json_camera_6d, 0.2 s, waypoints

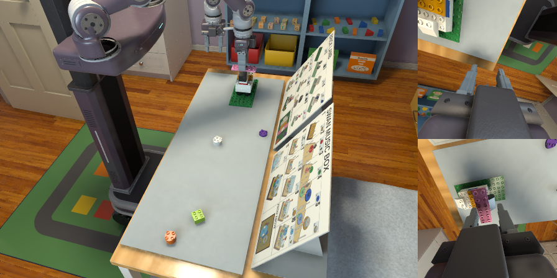R 134 -294 1287, 8 71 70, -24 70 -68, 45. L 22 -391 1422, 3 71 70, -99 -6 11, 46. Base. Camera 873, -6 -71 -70
{"right": {"position": [0.134, -0.294, 1.287], "rotation": [0.967, 0.117, -0.226, -0.242, 0.695, -0.677], "gripper": 0.045}, "left": {"position": [0.022, -0.391, 1.422], "rotation": [-0.123, 0.701, -0.703, -0.992, -0.065, 0.109], "gripper": 0.046}, "base": [0.000, 0.000, 0.000]}

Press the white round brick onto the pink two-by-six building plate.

{"right": {"position": [0.112, -0.259, 1.240], "rotation": [0.975, 0.095, -0.202, -0.210, 0.697, -0.685], "gripper": 0.045}, "left": {"position": [0.022, -0.365, 1.393], "rotation": [-0.163, 0.700, -0.696, -0.987, -0.123, 0.108], "gripper": 0.046}, "base": [0.000, 0.000, 0.000]}
